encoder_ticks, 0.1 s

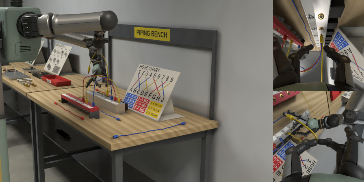R joints 96 40 -92 115 -40 -3 98, 548 53 355, 29 71 -64, 24 59 77, 0, tips 0 -11 129, 23 77 145, 0 4 131, -23 86 142. L joints 78 35 -95 75 -52 27 -53, 592 78 137, -8 -64 -76, 99 -13 0, 27, tips 0 23 145, 23 -102 129, 0 -22 147, -23 -102 129. Torso joints 874. Base. Camera -489 -2064 608, 52 83 -21, 85 -53 0
3137,2501,998,3361,1598,2015,3166,0,0,-11,129,23,77,145,0,4,131,-23,86,142,2931,2448,965,2906,1452,2351,1442,27,0,23,145,23,-102,129,0,-22,147,-23,-102,129,874,0,0,2048

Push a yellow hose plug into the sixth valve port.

3130,2502,997,3360,1601,2011,3159,0,0,-7,126,23,77,146,0,-3,126,-23,89,140,2941,2447,941,2907,1472,2360,1453,28,0,23,145,23,-103,130,0,-22,146,-23,-102,130,876,0,0,2048
